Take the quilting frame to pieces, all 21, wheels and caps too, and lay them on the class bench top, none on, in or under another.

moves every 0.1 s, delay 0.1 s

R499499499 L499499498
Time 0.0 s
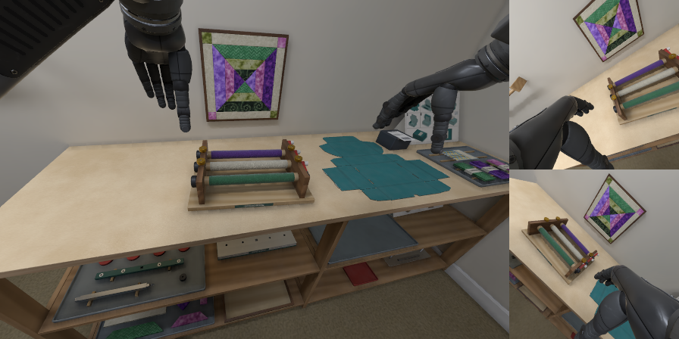C534 R576534340500600500461500592096t515488623i521606624m504606625r487607622l472604602e626533271 L469526333500600500539500408096t515512623i521394624m504394625r487393622l472396602e424522273 E477527

B503500499
B512501495
R499498499 L499499500 B524503490
B537504485
B547505482
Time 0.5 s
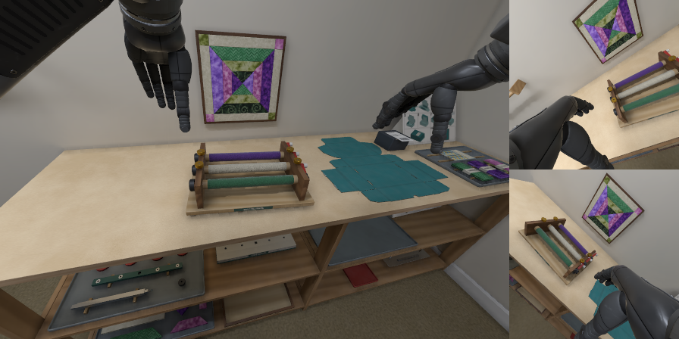C534 R576534340500600500461500592096t515488623i521606624m504606625r487607622l472604602e625533273 L468526333500600500539500408096t515512623i521394624m504394625r487393622l472396602e423522275 E477527

B555506479
B560506477
B563506475
B562506475
B560506476
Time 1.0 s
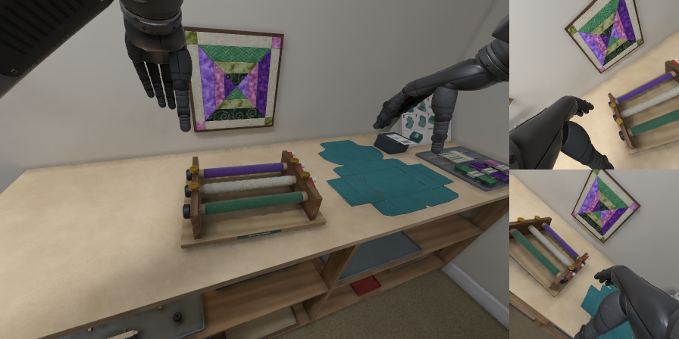C534 R576534340500600500461500592096t515488623i521606624m504606625r487607622l472604602e626533271 L469526333500600500539500408096t515512623i521394624m504394625r487393622l472396602e424522273 E477527

B555505478
B548504481
B538504485
B526503490
B514502494
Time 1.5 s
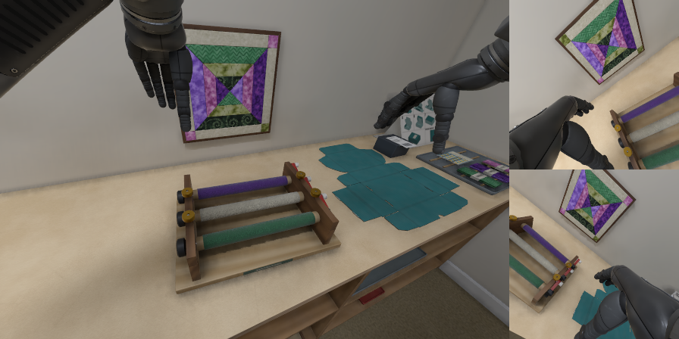C534 R577534339500600499461500592096t515488623i521606624m504606625r487607622l472604602e626533270 L469526332500600500539500408096t515512623i521394624m504394625r487393622l472396602e425522272 E477527

R500498496
hold
hold
hold
hold
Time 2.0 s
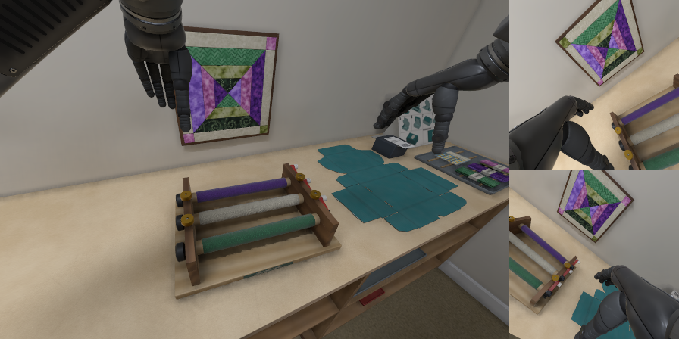C534 R576534340500600500461500592096t515488623i521606624m504606625r487607622l472604602e626534272 L469526333500600500539500408096t515512623i521394624m504394625r487393622l472396602e424522274 E477527

hold
hold
hold
hold
R499499499 Lr500503501
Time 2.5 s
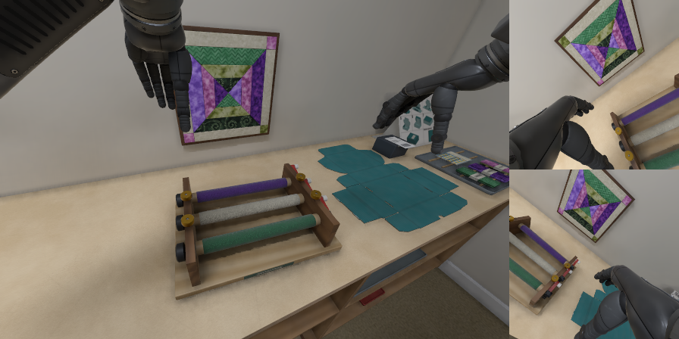C534 R576534340500600500461500592096t515488623i521606624m504606625r487607622l472604602e626533272 L469526333500600500539500408096t515512623i521394624m504394625r487393622l472396602e424522273 E477527

Li501500500m501500500r500525500l501510505
Li502500500m502500500r501555484l504540505
Li502500500r502559458l507562483
Lr502538446l506552457
Lr502512462l503524456
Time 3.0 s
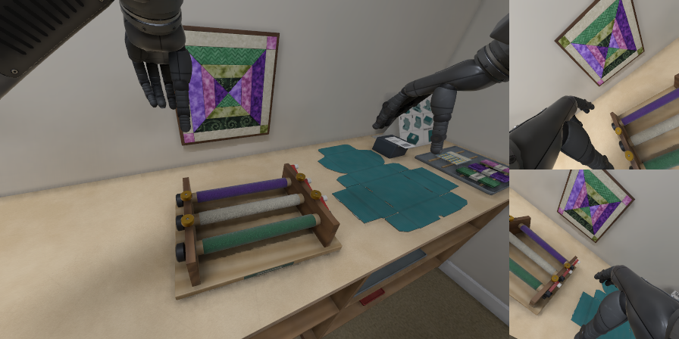C534 R576534340500600500461500592096t515488623i521606624m504606625r487607622l472604602e626533271 L469526333500600500539500408096t515512623i523394624m506394625r489459583l478458587e424522273 E477527

Ll500502475
Lr500500496l500499491
Ll500499497
Rr500498500 Lr500500499
Ri501500500m501500500r500475500l501490505 Ll501500499
Ri502500500m502500500r501445484l504460505
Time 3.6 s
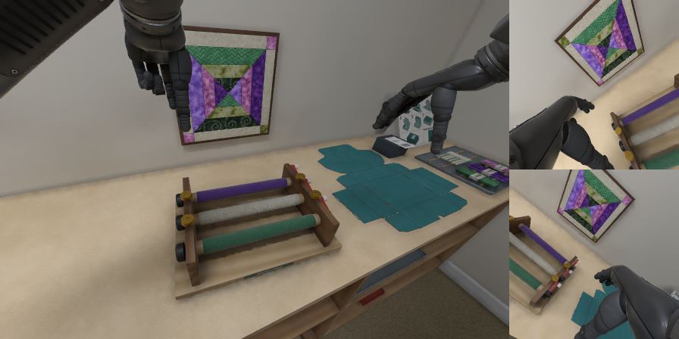C534 R576534340500600500461500592096t515488623i521606624m504606625r487606622l472604602e626533271 L469526333500600500539500408096t515512623i523394624m506394625r490460566l478461561e424522273 E477527

Ri502500500r502441459l507438483
Rr502462446l506448457 Ll500500499
Rr501487462l503476456
Rr501499484l500498473
Rl500500493
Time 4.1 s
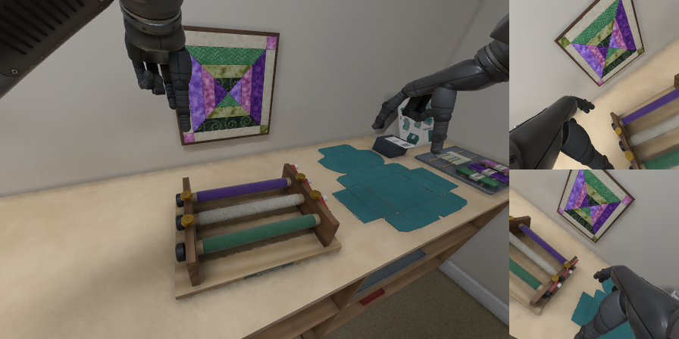C534 R576534340500600500461500592096t515488623i523606624m506606625r489540570l479538570e626533271 L469526333500600500539500408096t515512623i523394624m506394625r490460566l479461560e424522273 E477527

Rr500500499l501500498 E503501
Rr500500499l501500498 E521509
Rl501500498 E550520
Rl500500499 E577531
E587535
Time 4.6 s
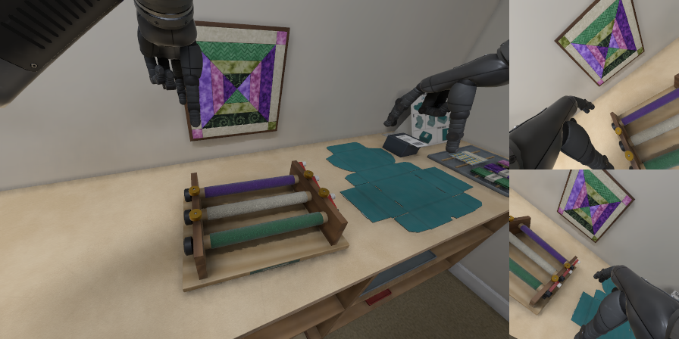C536 R584533335500600500467500594096t515488623i523606624m506606625r490540566l479539560e628532263 L476526335500600500533500406096t515512623i523394624m506394625r490460566l479461559e427521278 E481528

E573530
hold
hold
hold
hold
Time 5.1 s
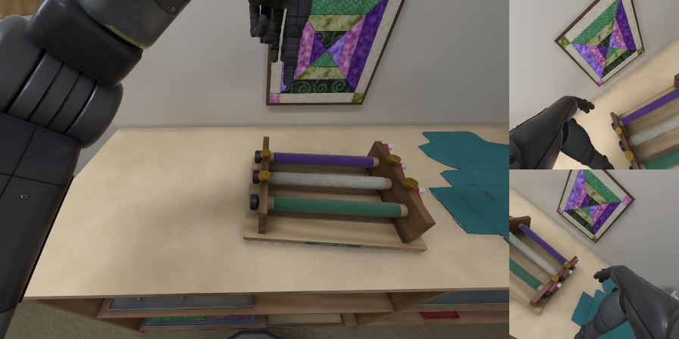C544 R613530304500600500499500600096t515488623i523606624m506606625r490540566l479538560e633530221 L512523339500600500501500400096t515512623i523394624m506394625r490460566l479461559e447518300 E500536

hold
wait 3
R499501498499498500500
R500506497498496500500e502507500
R501511497498493501500e503511500
R501516496497489501500e504515501
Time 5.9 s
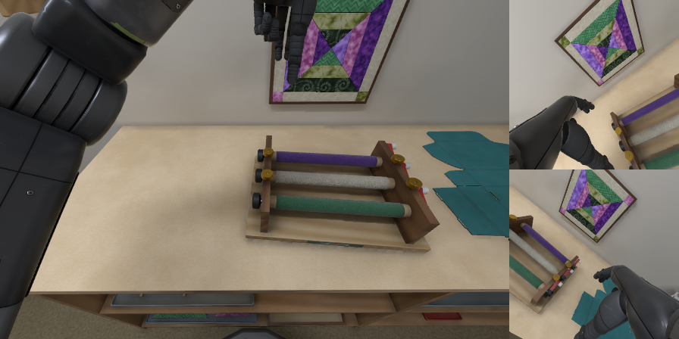C544 R614532302500600498496502600096t515488623i523606624m506606625r490540566l479538560e633532220 L513523338500600500500500400096t515512623i523394624m506394625r490460566l479461559e448518301 E500536

R500521496496485501500e504518503
R498525497496481501500e504520505
R494527499496477502500e504522508
R490527500497474502500e504523511
R486528501498471502500e504524515
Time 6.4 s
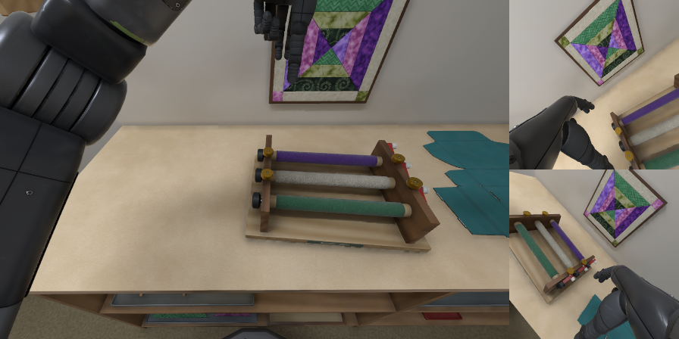C544 R614543301499600492469507595096t515488623i523606624m506606625r490540566l479538560e635539222 L513522338500600500500500400096t515512623i523394624m506394625r490460566l479461559e448518301 E500536

R482526503499469502500e502521517
R478524505500467502500
R476523506501467502500e501517522
R474519507503467502500e499511522 Le501498498
R474514507504469502500e498506521 Le501498498
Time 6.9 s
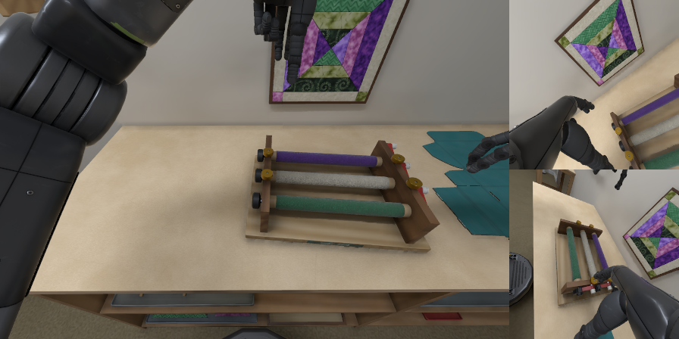C544 R605557303500600491424506565096t515488623i523606624m506606625r490540566l479538560e636550232 L512523338500600500500500400096t515512623i523394624m506394625r490460566l479461559e448518301 E500536

R475509506504471502500e498504521
R478508505504474501500e497503520
R481505504504478501500e497502517
R483504502503482501500e498500512
R488502501502488501500e498498509
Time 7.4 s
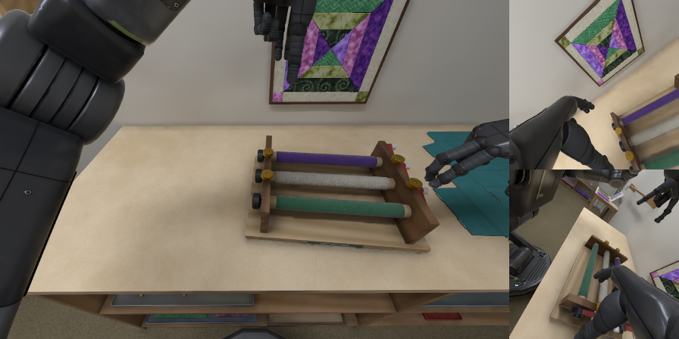C544 R594563307501600498402501521096t515488623i523606624m506606625r490540566l479538560e634553242 L513523338500600500500500400096t515512623i523394624m506394625r490460566l479461559e447518300 E500536

R492500500501493500500
hold
R498499499500499500500
hold
hold
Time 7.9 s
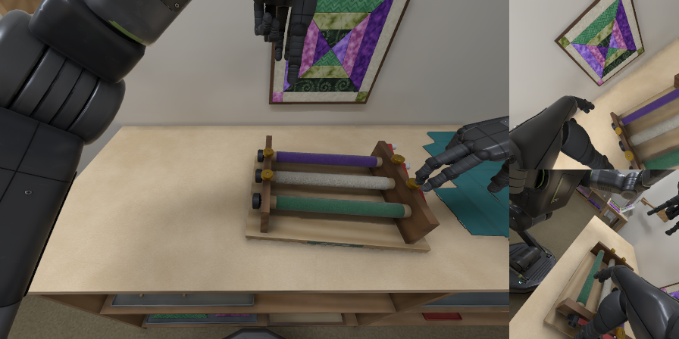C544 R590564307500600500400500509096t515488623i523606624m506606625r490540566l479538560e634552245 L513523338500600500500500400096t515512623i523394624m506394625r490460566l479461559e448518300 E500536

hold
hold
R499498499
R498497498
hold
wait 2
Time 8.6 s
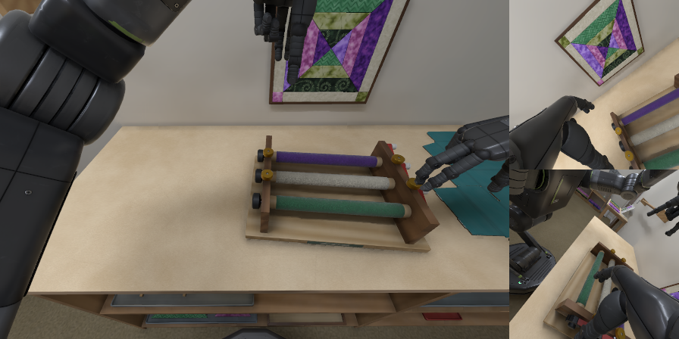C544 R590563307500600500400500508096t515488623i523606624m506606625r490540566l479538560e634552245 L513523338500600500500500400096t515512623i523394624m506394625r490460566l479461559e448518300 E500536

R499500499t500504501i500493501m500496500 L498507499500508500500t500496501i501507501m500504500e490504502
R499503499t500509501i500488501m500491500 L497517500500519500500t500491501i501512501m500509500e474506503
R499507499t500511501i501486501m500488500 L494532501500535500500t500489501i500514501m500512500e457514505
R498510499t500513500i501488500m500488500 L493542500500547500500t500487500i500512500m500512500e452530507
R499514499t500512500i500489500m500488500 L492550499499555499500t500488500i500511500m500512500e461550512
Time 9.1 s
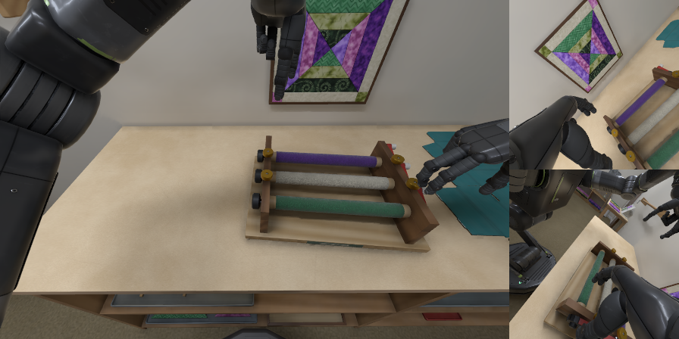C544 R590566307500600500400500508077t515500624i524590626m506594625r490540566l479538560e634552244 L511534339499600500458500409077t515500624i524410626m506406625r490460566l479461559e433524302 E500536

R499517499t500513500i500489500m500488500 L494551499499557499500t500487500i500511500m500512500e473561511
R500520499t500514500i500489500m500488500 L494552500499558499500t500486500i500511500m500512500
R500520499t500512500i500495500m501488500 L494553500500557499500t500488500i500505500m500512500
R500515499t500503500i500495500m501495500 L494557501500551499500t500497500i500505500m500505500
R499511499t500502500m500495500 L495561500500543499500t500498500m500504500
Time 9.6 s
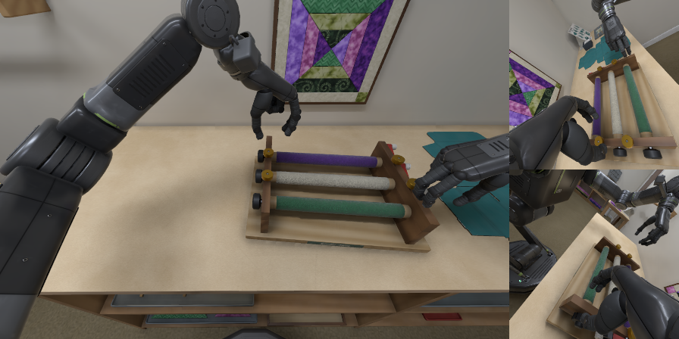C544 R590575307500600500400500509045t515517624i524577626m506577625r490540566l479538560e635553241 L509559339500600500403500475045t515483624i524423626m506423625r490460566l479461559e425547306 E500536

R499508499t500504499i500496499m500497499l500501499 L496551499500527499500t500496499i500504499m500503499
R499505499t502524495i499488498m499487497r500500498l500501498 L498535499500512499500t502475495i499512498m500513497r500500498l500500498
R499502498t500501500i500499500m500499500r500501500l500501500 L498517499t500499500i500501500m500501500r499500500l501500500
Ri500503501m500503501r500500501 L499505499i500497501r500500501l500500501
Rr500500501l500500501 L499500499r500500501l500500501
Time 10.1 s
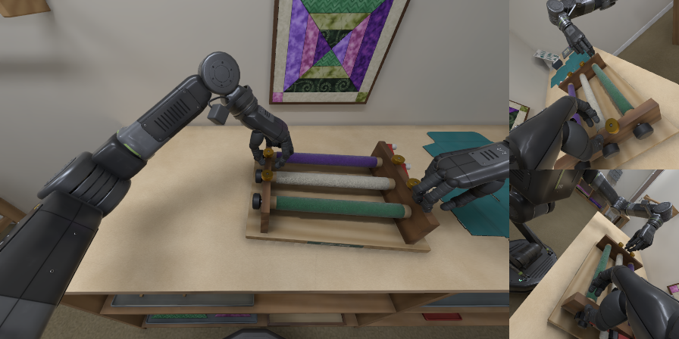C544 R590579307500600500400500508027t516527623i523570625m506570624r490540565l478539559e635553239 L508578339501600500400501508027t516472623i523430625m506430624r490460565l479461559e426563305 E500536

hold
hold
hold
hold
L498497498
hold
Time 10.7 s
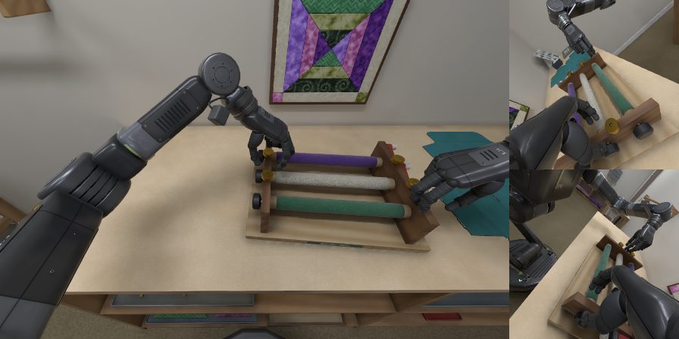C544 R590579307500600500400500508040t515519624i524574626m506574625r490540566l478539560e635553239 L508579339500600500400500508040t515481624i524426626m506426625r490460566l479461560e426563305 E500536

hold
hold
R498508499t500503500i500497500m500497500 L498508499t500497500i500503500m500502500
R498517498t500507499i500496499m500497499l501500499 L498517499500501500500t500490499i500506499m500504499r500500499l500500499
R498522498t501521495i499489497m500490497r500500497l501500498 L498523499t500498500i500503500m500502500r500500501l501500500
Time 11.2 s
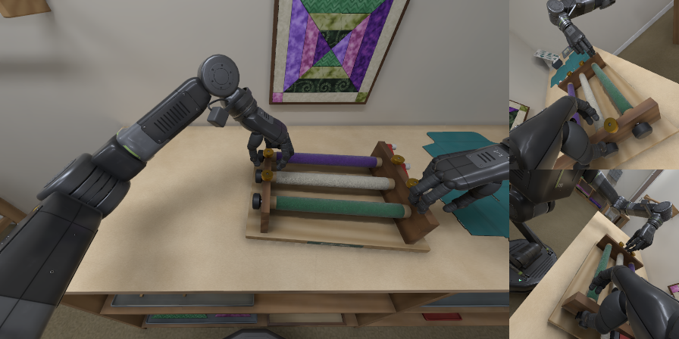C544 R590581307500600500400500509037t515521624i524573626m506573625r490540566l478539560e635553239 L508580339500600500400500508037t515479624i524427626m506427625r490460566l478461560e426563305 E500536

R499520499t500503500i500495500m500496500r499500500l501500500 L499521499t500495500i500506500m500506500r500500501
R499513499t500503501i500493501m500493501r500500501 L499513498t500492501i500510501m500510501
Rt499492503i501493502m500491502 Lt500490500i500512500m500511500
Rt500500501i500499500m500499500 Lt499490500i500507499m500505500
Rt502518495i499492497m500493497r500500498l500500498 Lt499495500i500503499m500505500
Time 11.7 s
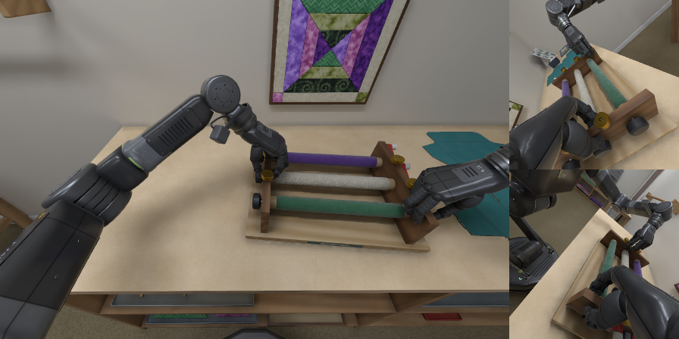C544 R590588307500600500400500508020t515527624i524562626m506562626r490540566l479539560e636553237 L508587339500600500400500509016t516469625i524439626m506438626r490460567l479461560e425568304 E500536

Rt504536485i497485493m499486492r500500497 Lt501484494i498511496m500508496r500500498l500500499
Rt506542476i497478490m499480489r500500497l500500497 L499500500t503467484i496520492m499516491r500500497l500500497
Rt505539478m499481490r500500497 Lt506456474i495526488m499521487
R498498499t505540478i496477490m498480490r500500497l501501498 L498499500r500500497l501500497
R494497500i494478490r500500497l501501498 L494498501501499500500m500521489r500500497
